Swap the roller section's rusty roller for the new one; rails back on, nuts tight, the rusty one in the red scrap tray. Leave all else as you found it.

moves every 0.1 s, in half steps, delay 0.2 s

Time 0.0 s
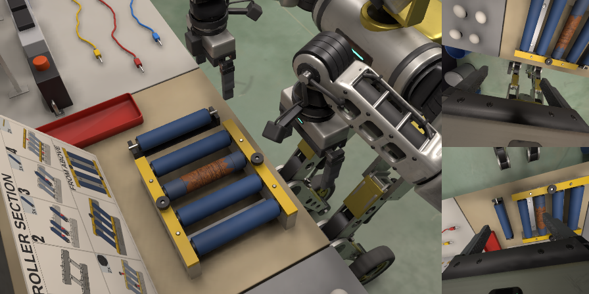C553 R487657410500600500546500411110e476634473 L527653355500600500454500589110e578630315

hold
R500494500 L500494500
R500482500e500482500 L500482500e500482500
R500464500e500464500 L500464500e500464500
R500452500e500454500 L500452500e500454500
R500446500e501452498 L500446500e499452502
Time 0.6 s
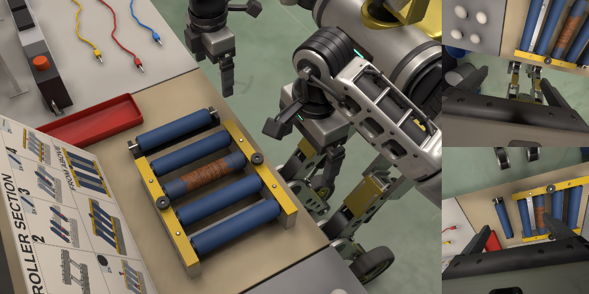C553 R487654409500600500546500411110e476632473 L526650355500600500454500589110e578628315

R500452500e501454498 L500452500e499454502
R500458500e500458500 L500458500e500458500
R500462500e499460502 L500462500e501460498
R500472500e498466504 L500472500e502464496
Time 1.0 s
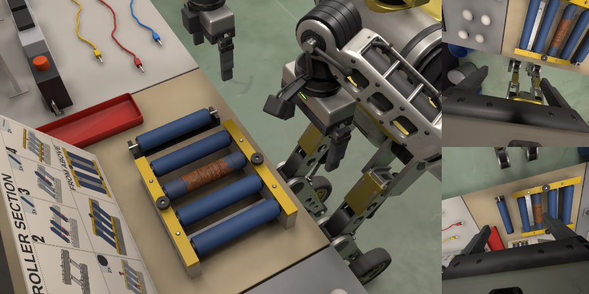C553 R487644410500600500546500411110e476622473 L527640355500600500454500589110e578618315

hold
hold
hold
hold
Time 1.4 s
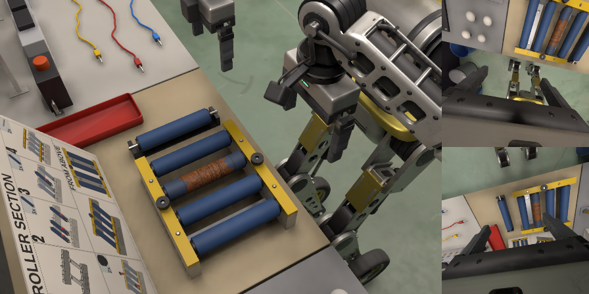C553 R487638410500600500546500411110e476615473 L527635355500600500454500589110e578611315

hold
B500500501
B500500507
B500500519
B500500532
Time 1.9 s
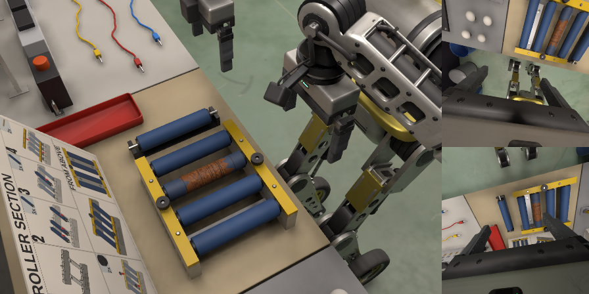C553 R487638410500600500546500411110e476615473 L527635355500600500454500589110e578611315

B500500544
R501500498 L501500498 B499500554
L503500499 B499500563
B499500569
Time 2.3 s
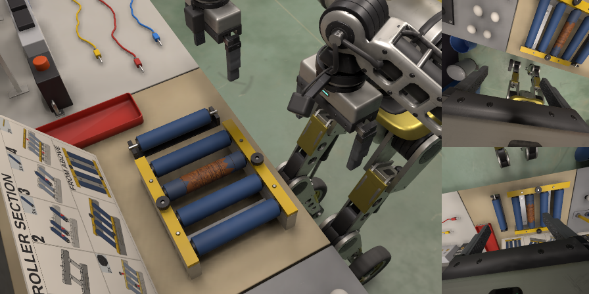C553 R489638403500600500552500415110e473615464 L532635351500600500448500585110e589611315

R501498498 B500500574
R501500498 B500500576
B500500577
B499500575
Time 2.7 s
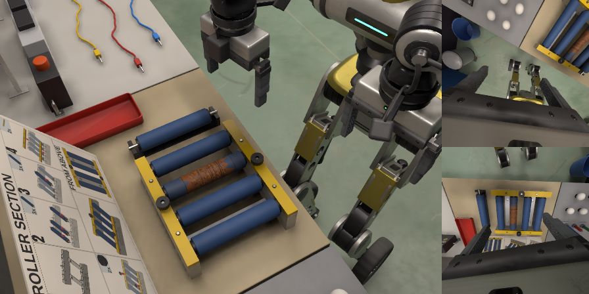C553 R500638383500600500570500428110e471615440 L553635342500600500430500572110e614612318

B499500570
B499500564
B500500556
B500500546
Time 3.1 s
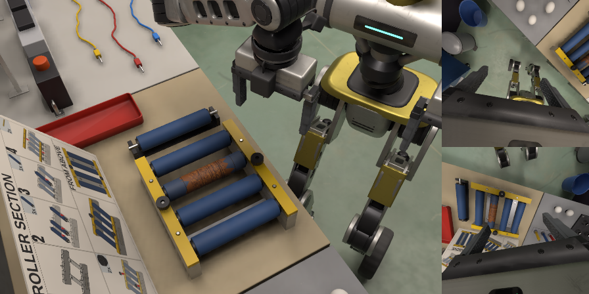C553 R513638367500600500583500444110e473615415 L573635338500600500417500556110e640612328

B500500534
R497500501 B500500522
L498498499
R497500501 B502500492
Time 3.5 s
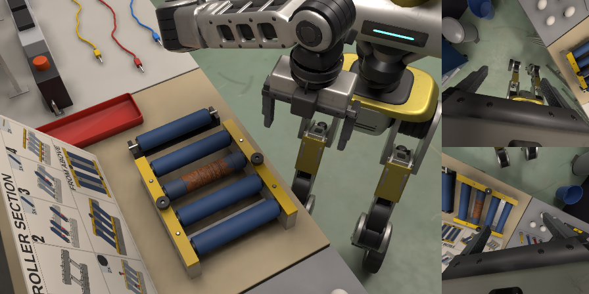C553 R526638356500600500591500458110e478615399 L590635337500600500409500542110e655612337

L497500501 B506500473
R497500501 B511499457
R496500500 L496502498 B513499450
L496500498 B512500452
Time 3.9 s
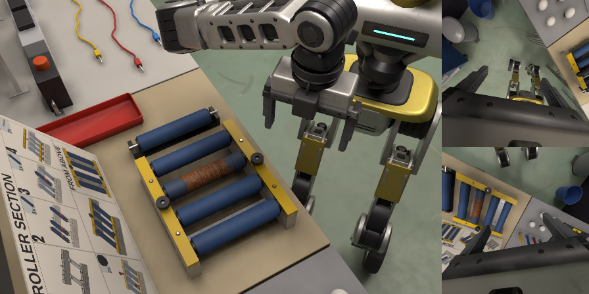C553 R525638356500600500591500458110e476615400 L590635337500600500409500542110e653611335

B509500464
B504500483
R503500499 L504500500
hold
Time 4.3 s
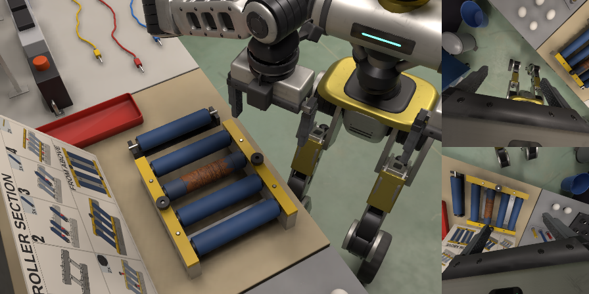C553 R510638361500600500583500445110e470615411 L571635332500600500416500555110e635611322

L502500501
hold
hold
hold
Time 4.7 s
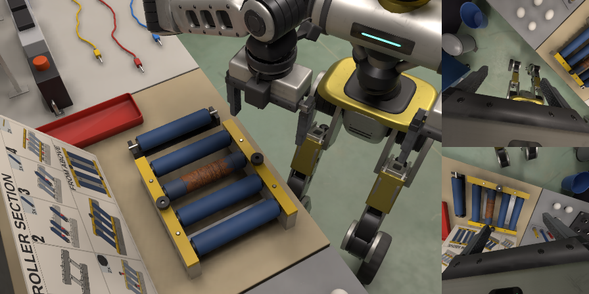C553 R510638361500600500583500445110e470615412 L571635332500600500417500555110e635611322

R485510499500544500460e493468528
R470520498500588500460e491436554
R462520499500604500460e497436556
R463520497498606499470e497464538
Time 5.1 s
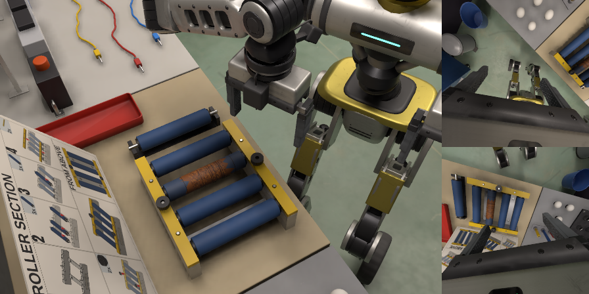C553 R510638361500600500581500442110e469613414 L571635332500600500417500555110e635611322

R462520497498606499500e494488526
R462522499500606500500e492496521 L496502503500506500460
R462522499500606500500e492498516 L480510517500538500460e491482504
R463520497500606500500e492498516 L463520530500574500460e483462512
